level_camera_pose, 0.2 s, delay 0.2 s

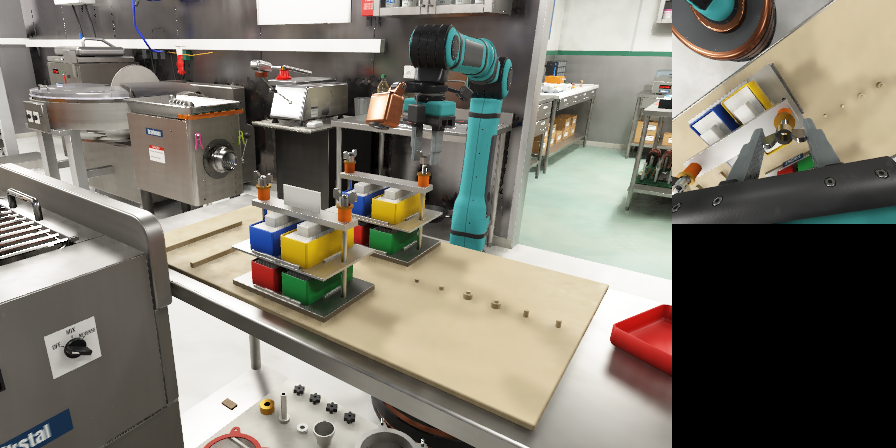R 195 224 1036, -1 100 0, 54 0 -84, 47. Base. Camera 465, 0 34 94, 100 -1 0
R549556509499600500554500416047 B500500500

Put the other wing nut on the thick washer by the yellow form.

R549558509499600499554500416037
